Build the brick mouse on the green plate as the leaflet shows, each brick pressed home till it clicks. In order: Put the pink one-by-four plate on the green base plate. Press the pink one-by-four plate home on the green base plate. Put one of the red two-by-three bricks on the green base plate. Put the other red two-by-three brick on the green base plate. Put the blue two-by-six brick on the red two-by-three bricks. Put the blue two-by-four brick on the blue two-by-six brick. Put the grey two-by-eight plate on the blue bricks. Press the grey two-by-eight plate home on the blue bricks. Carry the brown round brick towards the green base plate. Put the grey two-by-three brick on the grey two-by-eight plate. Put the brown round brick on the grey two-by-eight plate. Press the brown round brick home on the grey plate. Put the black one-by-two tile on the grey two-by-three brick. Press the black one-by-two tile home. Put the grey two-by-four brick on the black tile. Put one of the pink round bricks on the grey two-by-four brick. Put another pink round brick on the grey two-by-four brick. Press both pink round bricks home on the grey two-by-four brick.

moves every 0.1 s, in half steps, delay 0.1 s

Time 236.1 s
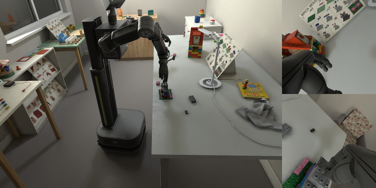C533 R532663542500600500500500400000t512539603i520540605m505540604r492534552l483534548e500566525 L546652690500600500400500501052t513493604i520429605m506428605r492466555l482467550e462604735

R526498443504456500500t501508497i498496498m500496498r500500499l500500499
R533502427504446500500t501506498i498497499m500497498e459512424
R536502419504440500500e446526404
R538504416504436500500t501507497e438536397
R540504415505434502500i499495498m499496498e433536405
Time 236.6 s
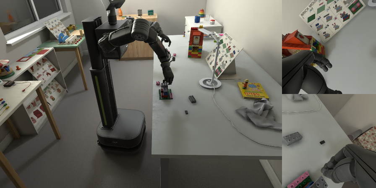C533 R539664530498600503534504406000t513540603i520541605m506540604r492534552l482534547e493567514 L546652690500600500400500501052t513493604i520429605m506428605r492466555l482467550e462604735

R540504415505432502500t501508496i498494497e429542411
R540510415505432502500t501510495i498493497m499495497e429552418
R539518413504434500500t502515493i497491496m499492496r500500499l500500499e436560428
R539528413504434500500t503516492m499492495e446566443
R541538412504434503500t502517492i497491496r500501499e461568457
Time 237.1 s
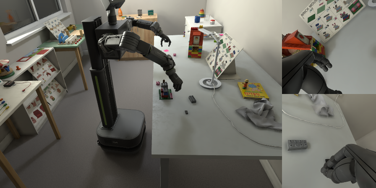C533 R549667510493600506579509439000t514540603i520541605m507540605r492534551l482534546e477579492 L546652690500600500400500501052t513493604i520429605m506428605r492466555l482467550e462604735

R541546412504432503500t501512494i497492496m498494496e476570472
R539546413501434502500t501511495i497493497e491568484
R537544417501438502500t501512494e501572493
R534538425500444500500t502517491i496491496m498491495e509570500
R529530439502454499500m498491494
